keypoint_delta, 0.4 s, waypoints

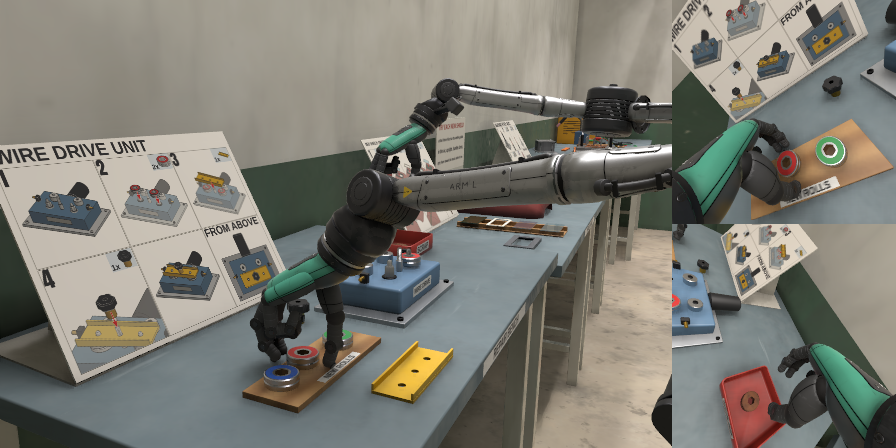R 125 180 1217, 0 100 0, -98 0 -20, 46, tips 15 16 125, 24 78 126, 6 77 126, -10 41 66, -21 39 59. L -40 296 667, 0 100 0, 92 0 -38, 52, tips 15 -13 125, 23 -80 125, 6 -80 125, -10 -40 66, -21 -39 60. Base. Camera 319, 0 20 98, 100 0 0

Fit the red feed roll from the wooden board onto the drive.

R500500500504500501495500499t500500500i500500500m500500500r500500500l500500499 L501500500481499508518499493t500490500i500509500m500509500r500500499l500500499 B500500500
